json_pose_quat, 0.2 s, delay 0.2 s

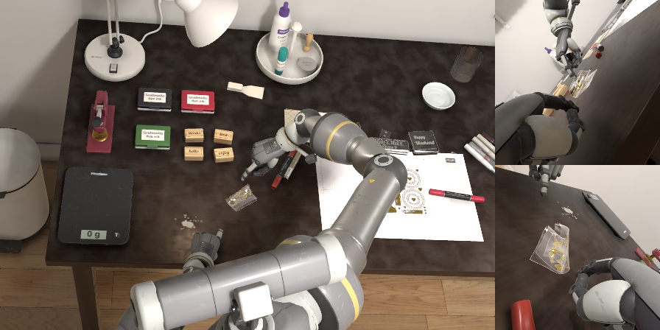R 538 -506 776, 3 5 -100, 50 87 5, 0, tips 28 66 79, 24 92 102, 5 34 54, -8 31 50, -19 31 46. L 474 -249 764, 28 -28 -92, -39 84 -37, 0, tips 27 -65 80, 24 -92 102, 5 -33 54, -8 -32 50, -18 -32 46. Camera -20 426 2360, 31 -48 -82, -72 -68 12
{"right": {"position": [0.538, -0.506, 0.776], "rotation": [0.007, 0.258, 0.966, 0.026], "gripper": 0.000, "thumb": [0.028, 0.066, 0.079], "index": [0.024, 0.092, 0.102], "middle": [0.005, 0.034, 0.054], "ring": [-0.008, 0.031, 0.050], "little": [-0.019, 0.031, 0.046]}, "left": {"position": [0.474, -0.249, 0.764], "rotation": [0.109, -0.227, 0.953, -0.170], "gripper": 0.000, "thumb": [0.027, -0.065, 0.080], "index": [0.024, -0.092, 0.102], "middle": [0.005, -0.033, 0.054], "ring": [-0.008, -0.032, 0.050], "little": [-0.018, -0.032, 0.046]}}

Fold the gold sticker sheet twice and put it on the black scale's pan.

{"right": {"position": [0.534, -0.506, 0.771], "rotation": [0.007, 0.260, 0.965, 0.023], "thumb": [0.027, 0.066, 0.080], "ring": [-0.008, 0.031, 0.049], "little": [-0.018, 0.031, 0.046]}, "left": {"position": [0.475, -0.249, 0.764], "thumb": [0.027, -0.066, 0.079], "middle": [0.004, -0.033, 0.054], "ring": [-0.008, -0.032, 0.049], "little": [-0.019, -0.031, 0.046]}}
